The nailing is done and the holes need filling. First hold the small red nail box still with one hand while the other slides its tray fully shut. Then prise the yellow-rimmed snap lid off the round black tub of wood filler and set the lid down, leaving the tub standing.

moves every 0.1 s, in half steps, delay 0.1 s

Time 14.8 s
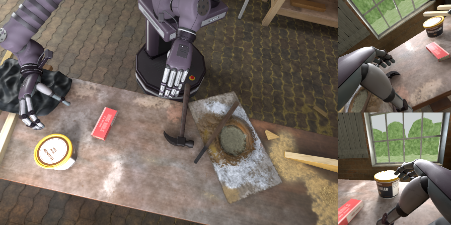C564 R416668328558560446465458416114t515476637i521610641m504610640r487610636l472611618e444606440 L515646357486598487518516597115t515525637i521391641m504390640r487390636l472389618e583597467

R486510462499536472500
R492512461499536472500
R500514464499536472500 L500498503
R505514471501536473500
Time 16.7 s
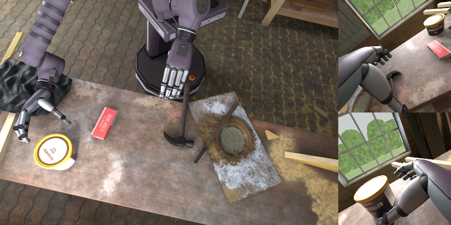C564 R414672314547541422421479442114t515476637i521610641m504610640r487610636l472611618e443607439 L515646357489598486519516597115t515544625i521373628m504373629r487376627l471378611e582597467

Li500495496m500495496
Li500498499l499496496
Lr500500499l500496496
R505500496 Lt500493507i500511509m500511509r500512509l502511509
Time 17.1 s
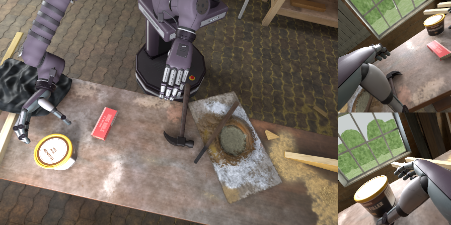C564 R414672314547541422421479442114t515476637i521610641m504610640r487610636l472611618e443607439 L515646357489598486519516597115t515548620i521366623m504367623r487366619l469369603e582597467

R514506485 Lt500488511i500512510m500512510r500513510
R523514470 Li500513509m500512509r500512509
R529520459 Li500505504m500505504
R531522453 Lt500497501i500503502m500503502r500503502
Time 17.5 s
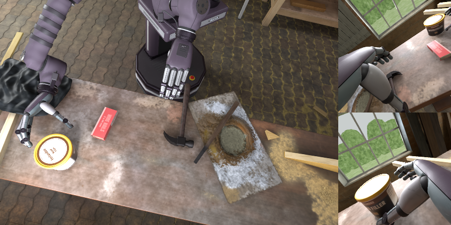C564 R416674311547541422421479442114t515476637i521610641m504610640r487610636l472611618e444609437 L515646357489598486519516597115t515537631i521380634m504379634r487379629l471380612e582597467

R530522455 Lt500498501i500499500m500500501r500501501
R527518458 Lt500500499i500505502m500503501
R524516465 Lt500503498i500501500m500501500
R518512473 Lt500499501m500501500
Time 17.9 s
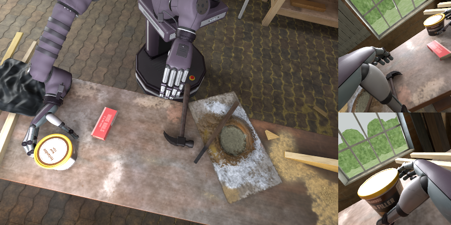C564 R421678302547541422421479442114t515476637i521610641m504610640r487610636l472611618e445616432 L515646357489598486519516597115t516535631i521382636m504382635r487381631l471380612e582597467

R513508483 Lt500492504i500503500m500502500
R510506487t500517503i500489500m500489500r500488500l501484503 Lt500485507i500508502m500504501
R506502492t500519503i500488500m500488500r500487500l501483503 Lt500501500i500498499m500499500
R505500496t500516501i500498500m500488500r500487500l500486501 Li500496500
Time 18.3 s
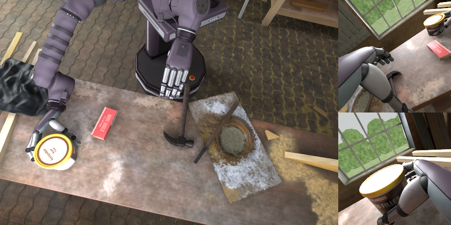C564 R423680298547541422421479442105t515485639i521606640m504604640r487603636l473601621e446619429 L515646357489598486519516597115t515526636i521388636m504385636r487381631l471380612e582597467

Rt500501500i500498500m501500500r500497500l500497500
Rt499508502i500490502m500497500l500506500 Li500499500
Rt500521503i499482502m500492500
R504498501t501533502i499478502m500489500r500499500
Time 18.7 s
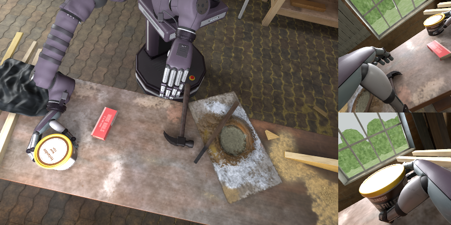C564 R423681298546541422421479442099t515489640i521605640m504601640r487597636l473598621e446620429 L515646357489598486519516597115t515534633i521382635m504382635r487381631l471380612e582597467

Rr501498500
Rr501496500l500499500
Rt500532501i500478501m500489500r500498500
R503496502r500499500
R503492502
R503486500
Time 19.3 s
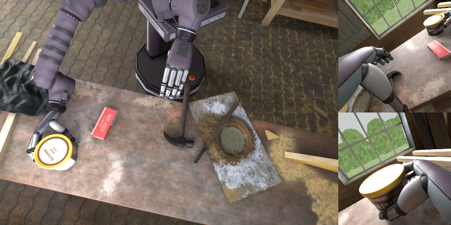C564 R423681298547541422421479442096t516491641i521604640m504601640r487595636l473599621e447620429 L515646357489598486519516597115t516534633i521382635m504382635r487381631l471380612e582597467

R503478500
R502468501
R500458503
R499454504t506532501i500479501m501489500r500498500
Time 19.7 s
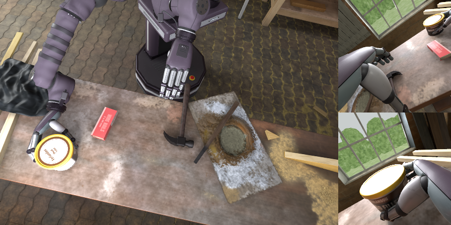C564 R424680298547542422421480442096t511491640i520604640m503601640r487596636l473599621e447618429 L515646357489598486519516597115t516534633i521382635m504382635r487381631l471380612e582597467

R501454506t509532501r500497501
R501466506 L502498504
Rt509532501
hold
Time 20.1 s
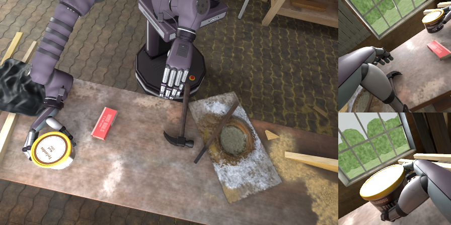C564 R424673298547542422421479442096t512490640i520603640m503600640r487596636l473599621e448614430 L515646357489598486519516597115t516534633i521382635m504382635r487381631l471380612e582597467

hold
hold
hold
R500488503
Rt508532501r500499500
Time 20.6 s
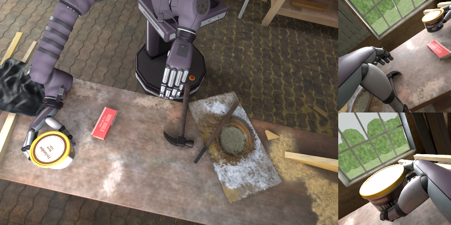C564 R424673298547542422421479442096t513490640i520603640m503600640r487595636l473599621e448614430 L515646357489598486519516597115t516534633i521382635m504382635r487381631l471380612e582597467

hold
hold
R518488499500498500500
R539484495500496500500
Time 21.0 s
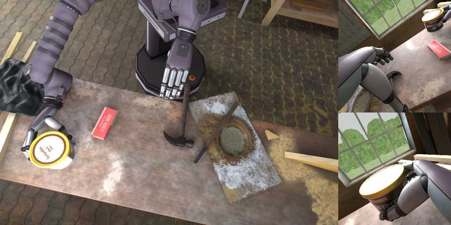C564 R424672297547542422421479442096t514490640i520603640m503600641r487595636l473599621e448614430 L515646357489598486519516597115t516534633i521382635m504382635r487381631l471380612e582597467

R569480489498492499500
R587480488497490500500
R603484493499486502500
R613486503500486500500
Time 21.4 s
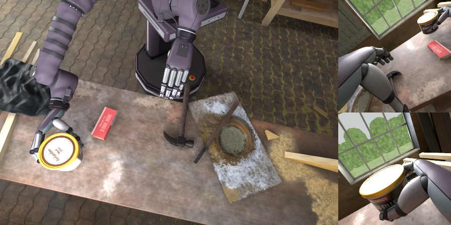C564 R433671295550541424424479439096t514490640i520603640m503600641r487595636l473599621e450612429 L515646357489598486519516597115t516534633i521382635m504382635r487381631l471380612e583597467

R615488517500486500500
R614492532498486499500
R609492545498484499500
R606492556498484499500
